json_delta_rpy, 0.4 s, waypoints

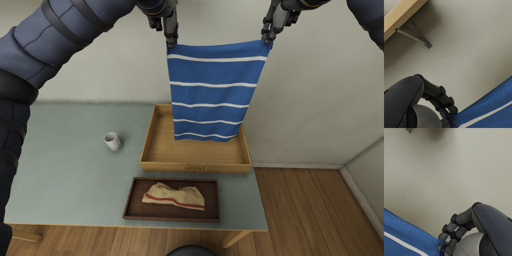R 594 -205 556, 24 -1 -97, 97 -2 24, 0, tips 19 44 121, 23 59 125, 5 52 122, -10 43 56, -22 42 51. L 604 57 542, 24 -1 -97, -97 3 -24, 0, tips 14 -44 122, 24 -57 124, 6 -58 125, -10 -43 56, -22 -42 51. Base. Head 0 49. Camera 128 0 728, 66 0 -75, 0 -100 0

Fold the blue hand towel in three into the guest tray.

{"right": {"position": {"x": -0.2, "y": -0.3, "z": -30.9}, "thumb": {"thumb_x": -0.8, "thumb_y": 15.5, "thumb_z": -6.9}, "index": {"index_x": -2.2, "index_y": -12.2, "index_z": -4.6}, "middle": {"middle_x": 0.1, "middle_y": -5.9, "middle_z": -3.1}, "ring": {"ring_x": -0.1, "ring_y": 0.3, "ring_z": -0.2}, "little": {"little_x": 0.7, "little_y": -0.9, "little_z": 0.7}}, "left": {"position": {"x": -0.3, "y": -0.2, "z": -30.7}, "rotation": {"roll": 0.1, "pitch": 0.0, "yaw": 0.0}, "thumb": {"thumb_x": 3.2, "thumb_y": -18.4, "thumb_z": -8.5}, "index": {"index_x": -2.0, "index_y": 9.4, "index_z": -3.5}, "middle": {"middle_x": -0.6, "middle_y": 11.0, "middle_z": -5.2}, "ring": {"ring_x": -0.1, "ring_y": -0.3, "ring_z": -0.2}, "little": {"little_x": 0.7, "little_y": 0.8, "little_z": 0.6}}}
